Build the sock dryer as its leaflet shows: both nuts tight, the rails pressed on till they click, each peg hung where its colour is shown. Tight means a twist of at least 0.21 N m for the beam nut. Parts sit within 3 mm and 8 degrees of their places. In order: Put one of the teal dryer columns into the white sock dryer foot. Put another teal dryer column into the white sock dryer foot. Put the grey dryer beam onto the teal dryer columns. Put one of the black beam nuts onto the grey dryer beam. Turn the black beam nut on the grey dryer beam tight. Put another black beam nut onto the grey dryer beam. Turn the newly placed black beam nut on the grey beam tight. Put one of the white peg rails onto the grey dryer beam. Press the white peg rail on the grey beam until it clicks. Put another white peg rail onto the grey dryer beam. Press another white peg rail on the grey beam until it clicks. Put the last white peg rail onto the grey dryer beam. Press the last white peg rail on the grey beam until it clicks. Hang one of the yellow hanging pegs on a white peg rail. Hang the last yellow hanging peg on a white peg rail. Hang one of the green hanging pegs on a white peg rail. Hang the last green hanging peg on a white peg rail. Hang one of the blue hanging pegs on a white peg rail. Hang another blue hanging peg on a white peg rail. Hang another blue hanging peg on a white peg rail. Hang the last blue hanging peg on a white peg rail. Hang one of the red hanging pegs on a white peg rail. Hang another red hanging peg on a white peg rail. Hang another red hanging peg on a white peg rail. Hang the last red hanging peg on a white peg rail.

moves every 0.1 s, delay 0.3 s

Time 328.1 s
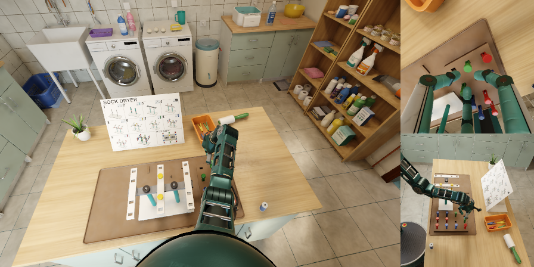C549 R518688375500600499563500423032t500476652i521512653m478512652e516630297 E505549

hold
R499509501
R499516502
R499519502
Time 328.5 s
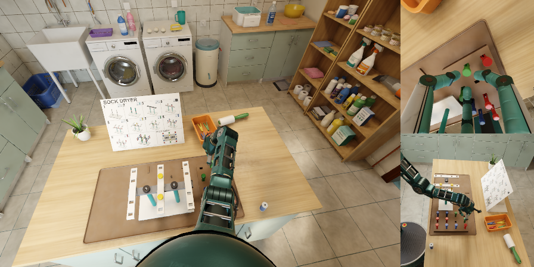C549 R519690376500600500563500422032t500476652i521512653m478512652e516630298 E505549

R499516501t500503500i497498500m502499500
R499511500t500505500i495497500m507496500
R500505501t500505500m504497500
Rt500505500i495497500m505497500
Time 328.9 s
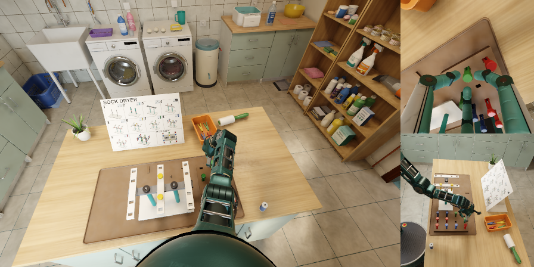C549 R518696376500600500563500422032t500476652i521512653m478512652e516629299 E505549

R500499500t500505500i496498500m504497500
R500492499t500503499i496498498m505497498
R500484499t500507496i488493493m512493493
R497473499t500512493i482490489m518490489
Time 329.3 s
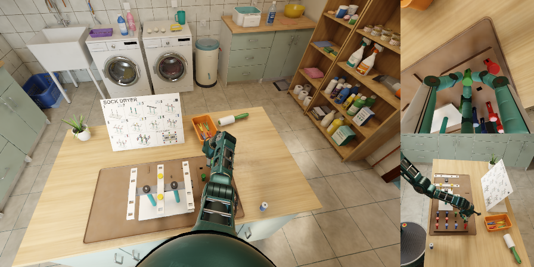C549 R518698376500600500563500422020t500482653i516509653m483510653e516628300 E505549

R491464498500501500500i484491490m516491490
R481455495500502500500t500513493i481489488m519489488
R472451492t500515492i479488486m521488486
R464449489t500516491i478487485m522487485
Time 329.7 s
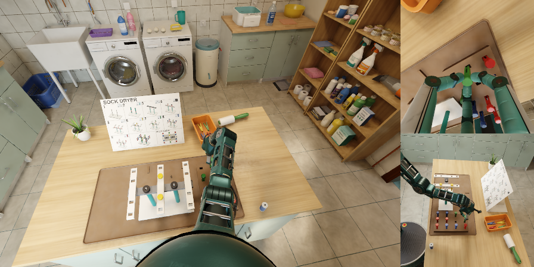C549 R517690376500600500563500422016t500484651i514508652m485508652e515629298 E505549

R461449487499501500500i477487485m523487485
R459452485t500516491i477487484m523487484
R458455484i476486484m524486484
R456461480t500517491
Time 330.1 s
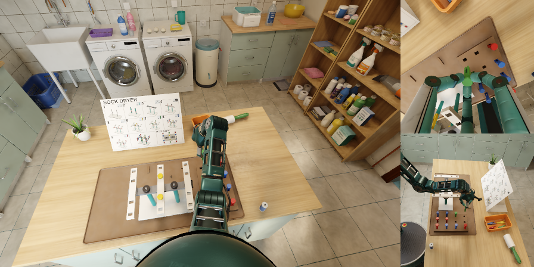C549 R505670372500600501561500421016t500485651i514508652m486508652e510632296 E505549

R453467476499499500500
R449474474
R448481474
R451496476
